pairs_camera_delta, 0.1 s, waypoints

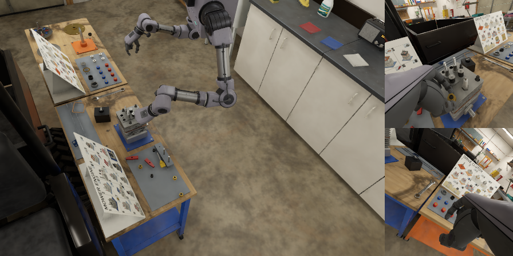R -394 -501 1749, -8 61 78, -89 31 -34, 19, tips 15 22 124, 23 71 125, 5 43 74, -11 40 66, -27 37 60. L -261 -57 1403, -10 22 97, 97 -20 15, 4, tips 15 -33 125, 22 -61 125, 5 -44 63, -12 -42 56, -28 -40 51. Base. Camera 1256, 9 -61 -78

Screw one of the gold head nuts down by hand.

R: position x=+0 y=+0 z=+0 rotation rx=-0.3 ry=+0.4 rz=+0.2 grip=+1 thumb thumb_x=+0 thumb_y=+0 thumb_z=-1 index index_x=-1 index_y=+0 index_z=+0 middle middle_x=+0 middle_y=+0 middle_z=-2 ring ring_x=+0 ring_y=+0 ring_z=-2 little little_x=+0 little_y=+0 little_z=-1 | L: position x=+0 y=+0 z=+0 rotation rx=+0.0 ry=-0.1 rz=+0.1 grip=+4 thumb thumb_x=+0 thumb_y=+3 thumb_z=+0 index index_x=+0 index_y=-4 index_z=+0 middle middle_x=+0 middle_y=+0 middle_z=+1 ring ring_x=+0 ring_y=+0 ring_z=+1 little little_x=+0 little_y=+0 little_z=+0 | base forward=+0 left=+1 turn_left=+0.0
